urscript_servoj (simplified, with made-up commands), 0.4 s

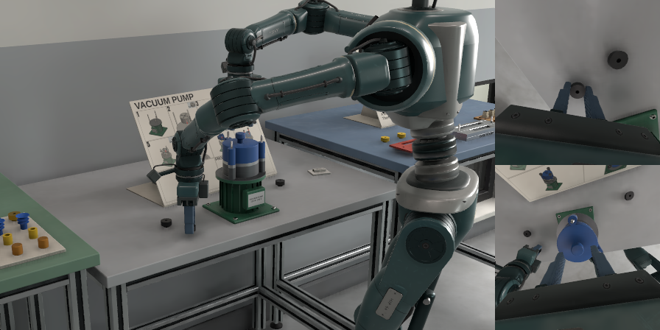R joints 100 6 -101 83 -79 82 103, 451 39 236, 0 0 -100, -46 -89 0, 50. L joints 79 39 -111 81 -96 61 68, 496 238 23, 0 1 -100, 38 -93 -1, 26. Torso joints 460. Base. Camera -211 1540 655, 37 -87 -31, -92 -39 0
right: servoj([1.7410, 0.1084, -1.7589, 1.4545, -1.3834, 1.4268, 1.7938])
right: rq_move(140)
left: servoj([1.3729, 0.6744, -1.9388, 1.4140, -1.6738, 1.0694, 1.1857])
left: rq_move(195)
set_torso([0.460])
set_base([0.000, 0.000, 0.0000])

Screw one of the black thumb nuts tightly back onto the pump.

right: servoj([1.7974, 0.1937, -1.7210, 1.5314, -1.3463, 1.4848, 1.4903])
right: rq_move(149)
left: servoj([1.5530, 0.7467, -1.9226, 1.5599, -1.5854, 1.2137, 1.4016])
left: rq_move(255)
set_base([0.000, 0.000, -0.0003])
